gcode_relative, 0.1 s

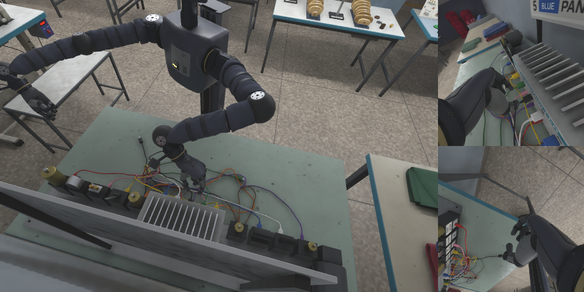R 656 -242 154, -24 91 -34, 9 -33 -94, 10, tips 18 29 107, 18 65 108, 6 43 74, -10 41 66, -22 40 59. L 495 445 158, 26 20 -94, 41 -91 -8, 14, tips 15 -26 124, 15 -68 126, 6 -43 74, -10 -40 66, -21 -39 60. Base. Camera 684 677 862, -46 -34 -82, -65 76 5

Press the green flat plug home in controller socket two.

T2 G91 G1 X-2.2 Y-0.5 Z0.8 A0.0 B0.0 C0.0 S14.6
